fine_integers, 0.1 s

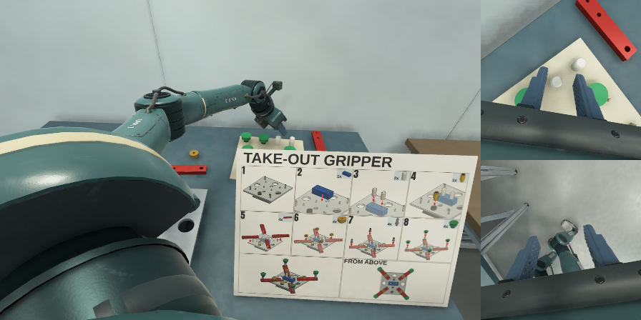R 310 -421 167, 0 0 -100, -68 -73 0, 60. L 641 514 75, 59 -7 -81, -12 -99 0, 36. Base. Head 50 40. Camera 84 65 524, 49 59 -64, 76 -64 0
30952,-42082,16692,29245,-11446,62,6037,64078,51382,7514,29443,-1731,9612,3579,0,0,0,8710,6986

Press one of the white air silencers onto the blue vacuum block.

30946,-42081,16695,29244,-11446,62,6037,64216,51452,6604,29441,-1747,9612,3579,-3,2,0,8706,6985
